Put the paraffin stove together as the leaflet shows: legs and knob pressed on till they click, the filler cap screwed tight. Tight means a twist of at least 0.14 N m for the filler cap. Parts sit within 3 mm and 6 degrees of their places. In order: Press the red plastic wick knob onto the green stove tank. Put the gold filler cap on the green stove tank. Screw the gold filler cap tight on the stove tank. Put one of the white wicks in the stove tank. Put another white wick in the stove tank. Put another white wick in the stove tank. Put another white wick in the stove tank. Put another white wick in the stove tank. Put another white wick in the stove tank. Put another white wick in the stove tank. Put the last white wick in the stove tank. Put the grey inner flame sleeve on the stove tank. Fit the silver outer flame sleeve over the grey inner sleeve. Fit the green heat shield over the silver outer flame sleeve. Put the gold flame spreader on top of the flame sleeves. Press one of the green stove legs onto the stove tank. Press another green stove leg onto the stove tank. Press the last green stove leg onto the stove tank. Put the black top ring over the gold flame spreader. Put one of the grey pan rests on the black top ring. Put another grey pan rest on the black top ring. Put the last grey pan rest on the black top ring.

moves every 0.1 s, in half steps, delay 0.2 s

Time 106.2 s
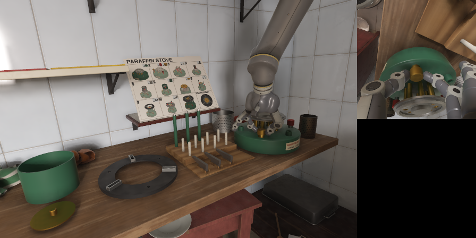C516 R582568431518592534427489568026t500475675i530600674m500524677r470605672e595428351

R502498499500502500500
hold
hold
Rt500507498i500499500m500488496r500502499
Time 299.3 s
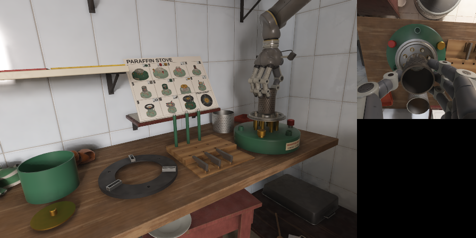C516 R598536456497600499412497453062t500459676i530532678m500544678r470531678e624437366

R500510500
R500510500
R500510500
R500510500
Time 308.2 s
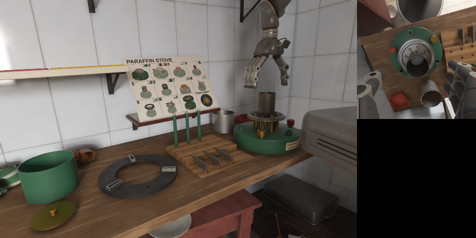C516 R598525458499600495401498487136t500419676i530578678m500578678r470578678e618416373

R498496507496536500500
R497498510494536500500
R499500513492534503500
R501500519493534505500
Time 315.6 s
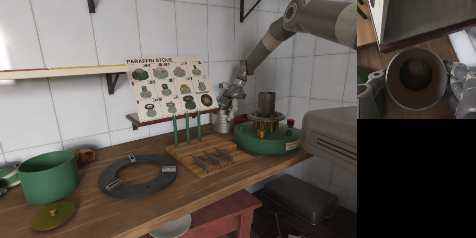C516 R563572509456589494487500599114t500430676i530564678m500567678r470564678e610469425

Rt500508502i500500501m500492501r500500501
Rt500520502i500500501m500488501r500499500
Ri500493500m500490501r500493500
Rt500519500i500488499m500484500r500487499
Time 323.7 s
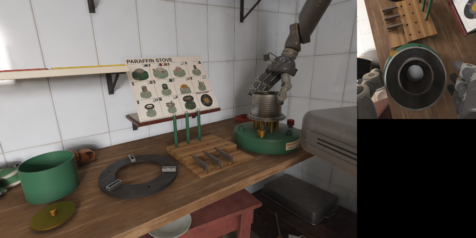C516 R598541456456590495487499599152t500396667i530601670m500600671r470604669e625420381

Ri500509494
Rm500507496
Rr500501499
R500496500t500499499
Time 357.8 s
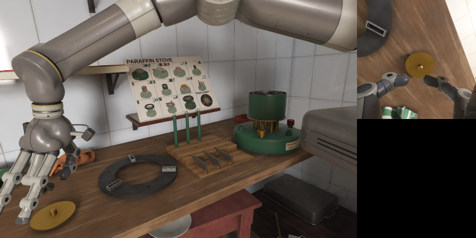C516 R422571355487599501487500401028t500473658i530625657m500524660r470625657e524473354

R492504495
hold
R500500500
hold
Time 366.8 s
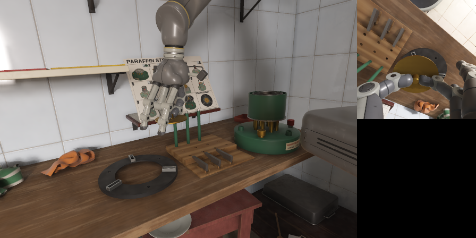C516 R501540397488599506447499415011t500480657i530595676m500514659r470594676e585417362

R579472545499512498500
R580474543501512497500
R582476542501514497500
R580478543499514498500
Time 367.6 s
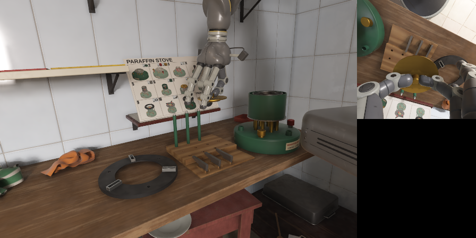C516 R536529417490599508432499427011t500480657i530595676m500514659r470594676e603410351

R574480545499512498500
R572484544499512498500
R571488542501510497500
R571494542501510497500
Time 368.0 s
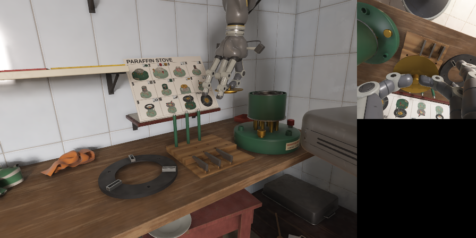C516 R552525427491599509425499434011t500480657i530595676m500514659r470594676e607409349

R572500544500510500500
R570502545500510500500
R568502545499510498500
R563502543499510498500
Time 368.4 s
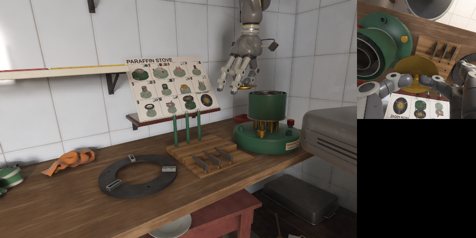C516 R568524436491599509420499439011t500480657i530595676m500514659r470594676e609409350

R563504543500510500500
R564504540502510499500
R561506539501508497500
R554508537499508498500
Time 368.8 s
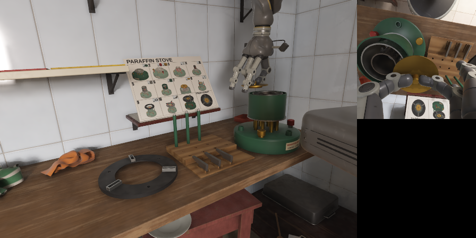C516 R582525446492599509416499446011t500480657i530595676m500514659r470594676e610410355

R547508534500506500500
R539508526502504499500
R530506519502504499500
R519506512
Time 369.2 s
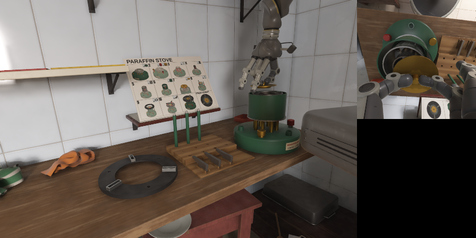C516 R593527453493599510414499449011t500480657i530595676m500514659r470594676e611411360

R514508508
R510506505
R506502504
R503502503
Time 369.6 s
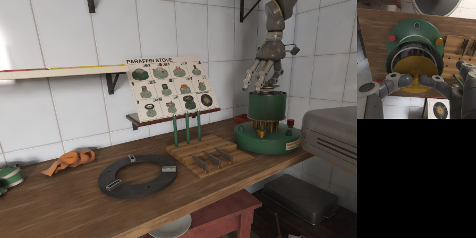C516 R596529455493599510413499450011t500480657i530595676m500514659r470594676e611412363

hold
hold
hold
hold
R500502500
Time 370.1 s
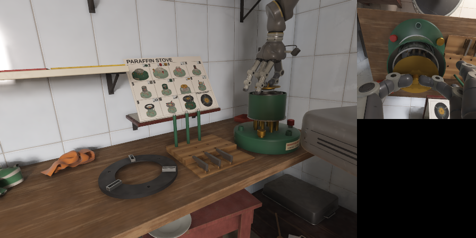C516 R597529456494599510413499450011t500480657i530595676m500514659r470594676e611412363

R502506499
R502508499
R500510500
R500510500
R500510500
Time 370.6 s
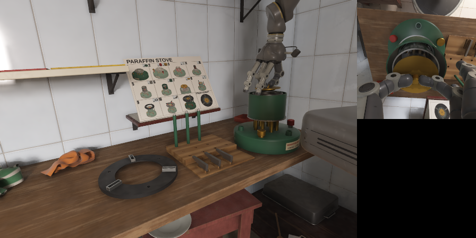C516 R597531455494599510413499450011t500480657i530595676m500514659r470594676e611412364

R500508500
R500506500
R503506501
R503506501
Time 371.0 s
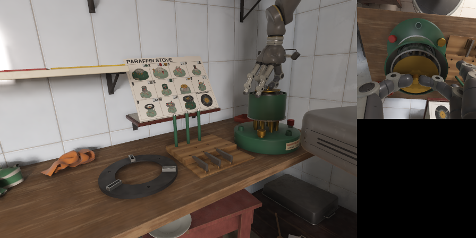C516 R597533455494599510413499450011t500480657i530595676m500514659r470594676e611413365

R500506500
R500506500
R500508500
R500508500
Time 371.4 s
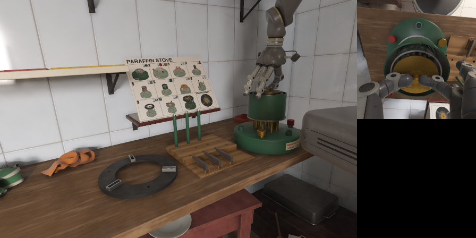C516 R597534456494599510413499450011t500480657i530595676m500514659r470594676e611413366

R498508501
R500500500
R500498500t500503500
hold
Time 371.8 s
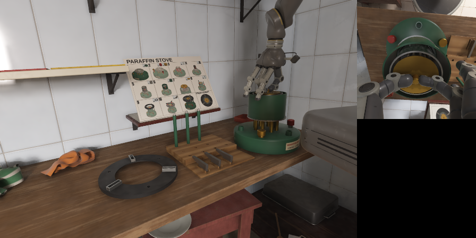C516 R597535456494599510413499450011t500480657i530595676m500514659r470594676e611413366

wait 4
R498500501t500502499m500497498
Rt500499500m500501500
Rt500498500m500502500
Rt500497500m500503500
Rt500496500m500504500
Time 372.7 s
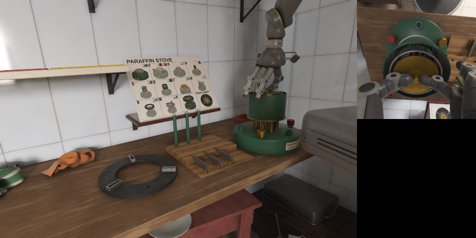C516 R597535456494599510413499450013t500479658i530595676m500515660r470594676e611413366

Rt500493500i500511494m500508500r500512495
Rt500492501i500519489r500520489
Rt500493501i500520488r500517491
Rt500495501i500518488r500517488
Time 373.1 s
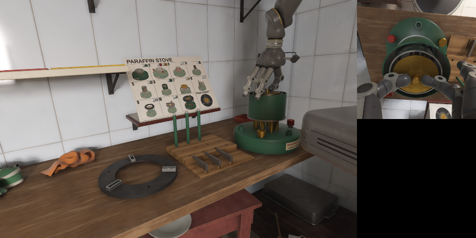C516 R597535456494599510413499450026t500474657i530604672m500522660r470604672e611413366

Ri500511492r500512491
Ri500508494r500510492
Ri500505496r500506495
hold
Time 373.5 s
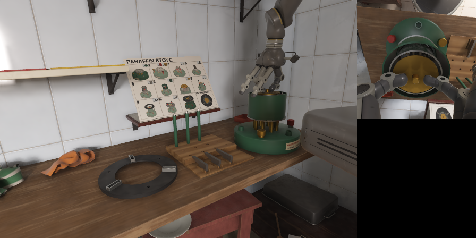C516 R597535456494599510413499450031t500470658i530622660m500524660r470621660e611413366

Rt500500501
Rt500501500r500501499
R500496500
R500490500t500502500
R500480500t500503500
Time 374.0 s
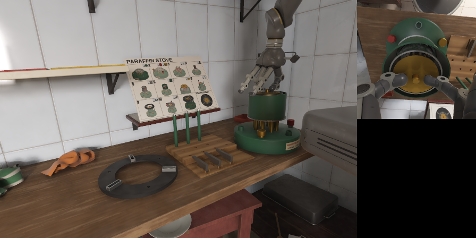C516 R597535456494599510413499450031t500470658i530625657m500524660r470624657e611413366

R498472501t500501500m500503500
R494468500498498501500t500496500m500506500
R489468498497496499500
R482470498497494499500
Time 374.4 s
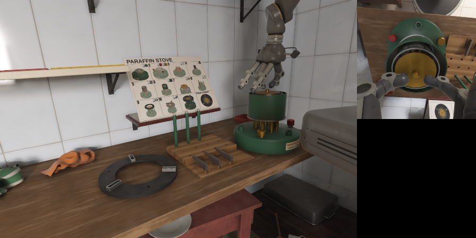C516 R596529456493599510414499450032t500471658i530625657m500527660r470624657e611412363

R476470498497492499500
R478476499497494499500
R485484499497496499500
R494492500
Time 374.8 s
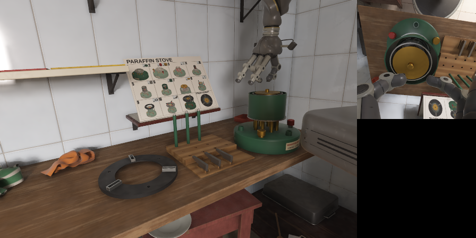C516 R592523455494599508416499446039t500468658i530625657m500530660r470624657e611412362

R498498501
hold
hold
hold
Rt500496504m500504504
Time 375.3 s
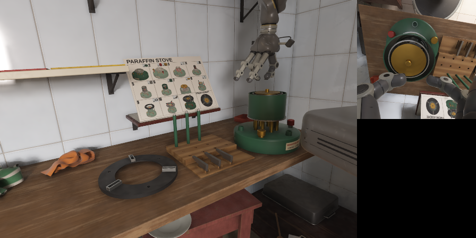C516 R591522455494600507417499445040t500467658i530625657m500530660r470624657e610412362

Rt500485514m500519515
Rt500459520m500541519
Rt500447514m500552513
Rt500459507m500536505
Rm500519499
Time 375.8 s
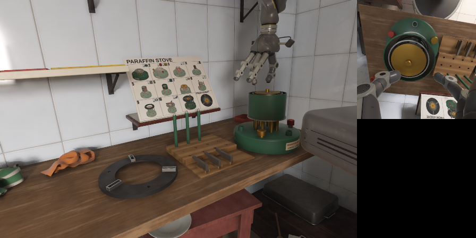C516 R591522455494600507417499445111t500434678i530625657m500568679r470624657e610412362

Rt500489498m500508499
Rm500505499
Rt500496498
R493500498
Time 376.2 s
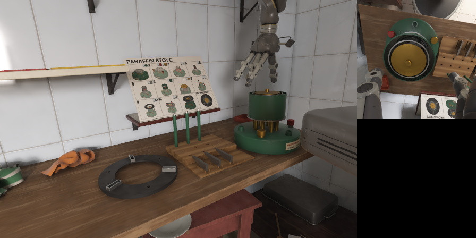C516 R591522455494600507417499445152t500409677i530625657m500590678r470624657e610412362

R483502495500498500500t500501499m500499500
R470504494499494498500t500509500m500490500
R457504493499494498500t500512500m500488500
R436504489499492498500t500511500m500489500
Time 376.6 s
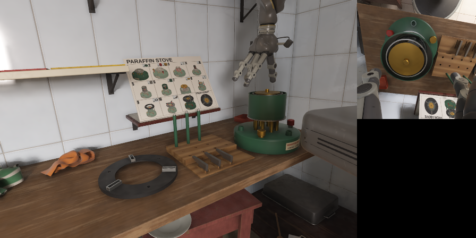C516 R588522455494600507417499444152t500409676i530625657m500589678r470624657e610412362

R419504488499488498500t500509499m500490499
R410506487497486499500t500507499m500489499
R409510485497488499500t500506500m500489500
R408510487497488499500t500506500m500488500
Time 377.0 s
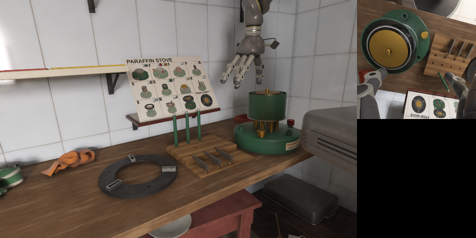C516 R571523452496600505423500437125t500423676i530625657m500572678r470624657e606413365

R405506486497486499500t500507500m500487500
R406506488499486498500t500508500m500488500
R411510490499488498500t500509500m500488500
R413514490498488501500t500509500m500488500
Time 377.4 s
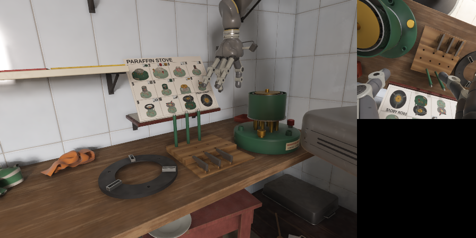C516 R550525449497600503429500429103t500430676i530625657m500557678r470624657e599416370

R416516491498486501500t500509500m500488500
R418518492499486498500t500509500m500488500
R419520494499486498500t500510500m500488500
R419522494500486500500t500510500m500488500
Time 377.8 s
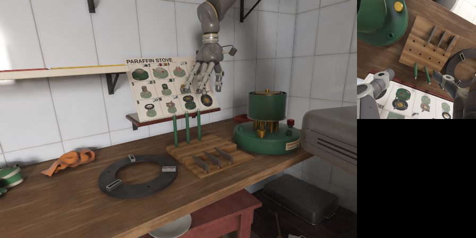C516 R534528447498600502436500423083t500439676i530625657m500545678r470624657e594419375

R421524493500486500500t500510500m500488500
R422524491500488500500t500511500m500495500
R424524492500490500500t500512500m500495500
R433524493500492500500t500512500m500496500
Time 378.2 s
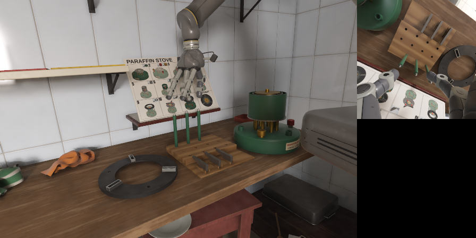C516 R513534445499600500445500417056t500451676i530625657m500530678r470624657e581428383

R442522494500492500500t500512500
R456518495t500513500
R468514495t500502499m500496499
R480508497t500502499m500499500
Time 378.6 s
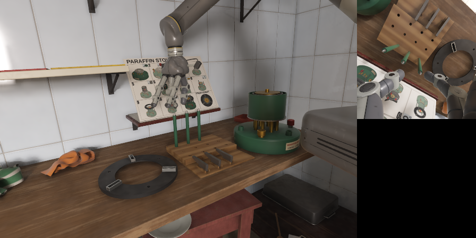C516 R501538444500600500449500414041t500462676i530625657m500527678r470624657e575433387

R489506498t500502500m500499500
Rt500506499i500499501m500496499r500498502
R497500499t500509498i500495504m500491497r500495505
Rt500504500i500500499m500502500r500501500
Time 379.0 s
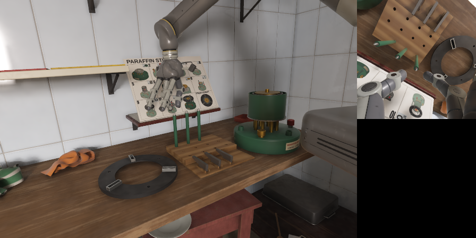C516 R497540443500600500449500414034t500468676i530625657m500525678r470624657e571436388

R500500500i500501498
hold
R500502500e496500495
R500506500i500501500r500502498
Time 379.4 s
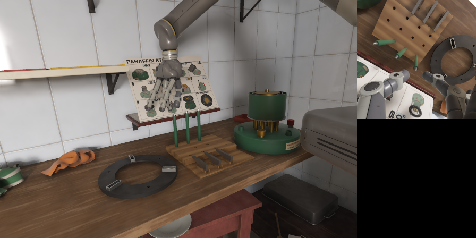C516 R497540443500600500449500414031t500472676i530624657m500526678r470623658e571436388

R500510500i500500501
R501510502498498501500i500500501
R501510502
R501510502
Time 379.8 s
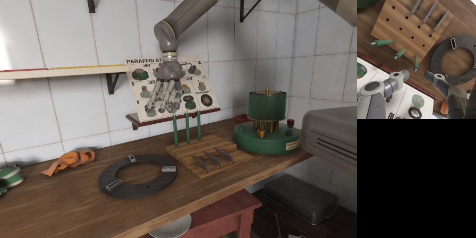C516 R497542443500600500450499414032t500471676i530625657m500526678r470623659e570437388

R502512499
R503512501
R503510501
R500510500
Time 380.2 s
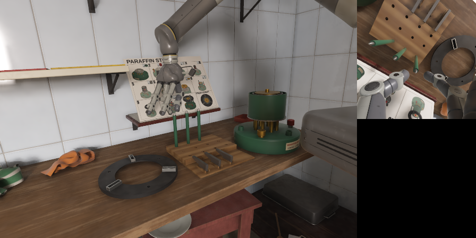C516 R497545444499600499450499413032t500471676i530624657m500526678r470623659e570438389

R500512500
R500512500
R500510500
R500510500
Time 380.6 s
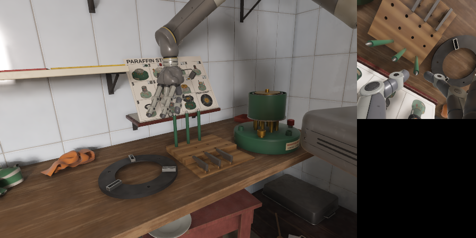C516 R497547444499600499450499413032t500471676i530624657m500526678r470623659e569439389

R500510500
R500510500
R500510500
R502510499
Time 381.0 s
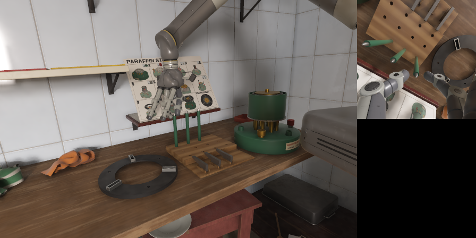C516 R497549444499600499450499413032t500471676i530624657m500526678r470623659e569439390

R502510499
R500508500
R500506500
R500504500
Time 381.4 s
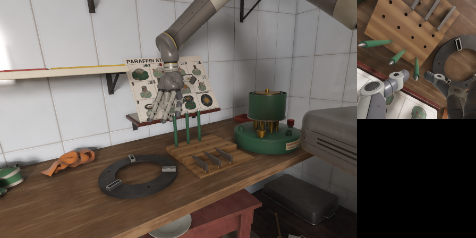C516 R497552444499600499450499413032t500471676i530624657m500526678r470623659e569440391

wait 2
Rt500501500r500502498
Rt500505500m500496500
hold
Rt500505500
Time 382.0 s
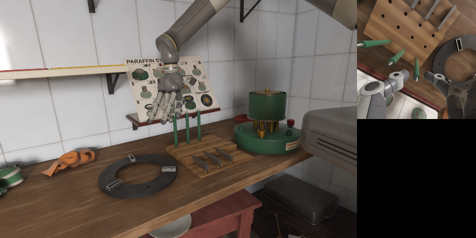C516 R497552444499600499450499413031t500472676i530624657m500526678r470623659e569440391

Rt500505500m500496500
Rt500505500m500496500
Rt500505500m500496500
Rt500505500m500496500
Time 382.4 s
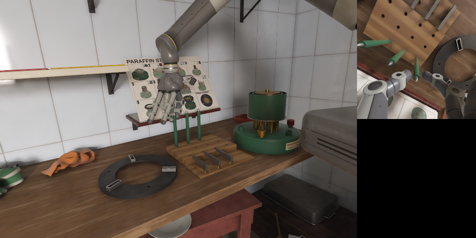C516 R497552444499600499450499413021t500478676i530624657m500522678r470622659e569440391

Rt500505500m500496500
Rt500505500m500496500
Rt500500501m500501500
Rt500507497i500498501m500488495r500501499
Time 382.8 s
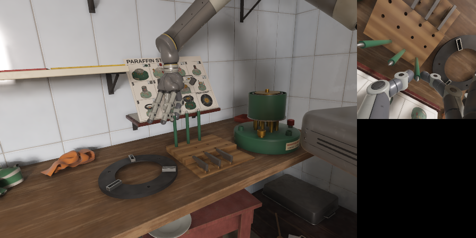C516 R497552444499600499450499413011t500483676i530624657m500518678r470622659e569440391

Rt500514493i500495504m500477489r500497502
Rt500520490i500491507m500469485r500493505
Ri500492506m500471486r500492506
Ri500495504m500471486r500495504
Ri500498501r500498501
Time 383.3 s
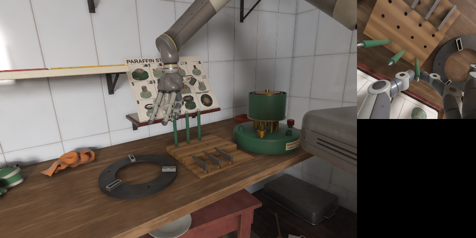C516 R497552444499600499450499413008t500485675i530613666m500516677r470613666e569440391

hold
R500498500i500499500r500499500
R500494500i500502499r500495503
R500490500r500493504
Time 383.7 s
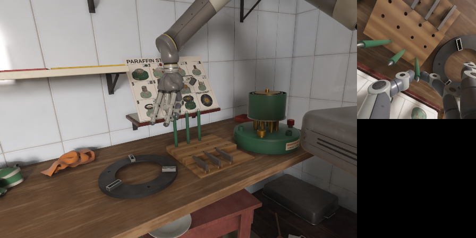C516 R497552444499600499450499413007t500485675i530605672m500516677r470609669e569440391

R500490500
R502490499r500495503
R502488499r500496502
R500488500
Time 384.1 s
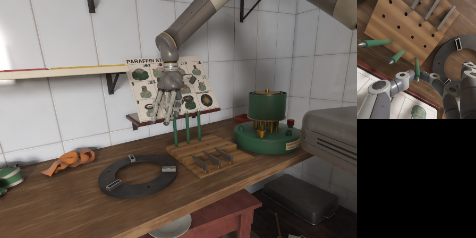C516 R497551444499600499450499413007t500485675i530607671m500516677r470602673e569439390

R500488500
R500488500r500498501
R501488502
R501486502
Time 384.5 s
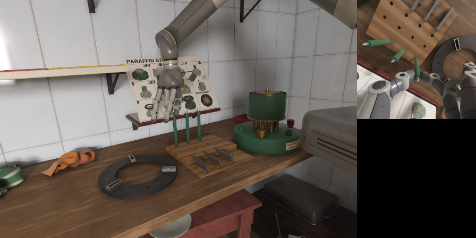C516 R497548444499600499450499413007t500485675i530607671m500516677r470599675e569439390

R501488502
R500488500
R502488499
R500488500
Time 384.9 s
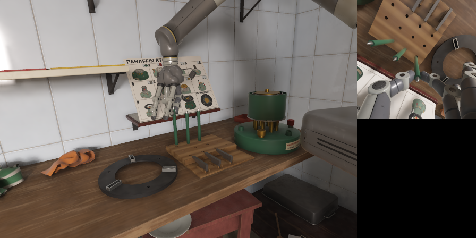C516 R497546444499600499450499413007t500485675i530607671m500516677r470598675e570438389

R500488500
R500490500
R500492500
hold
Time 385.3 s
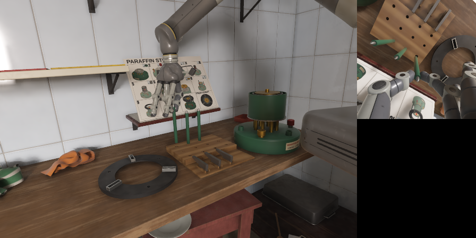C516 R497543444499600499450499413007t500485675i530607671m500516677r470598676e570437389

hold
hold
R507496495500502500500
R514492493
R529486491501502502500
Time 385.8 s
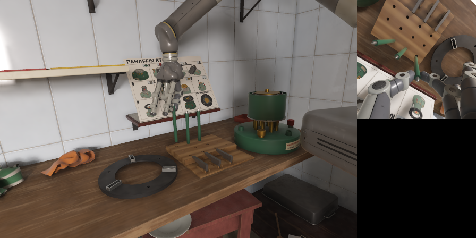C516 R497542444499600499450499413007t500485675i530607671m500516677r470598676e571437388

R542484487498502501500
R556478484496504501500
R565472480496506501500
R568468477498506501500
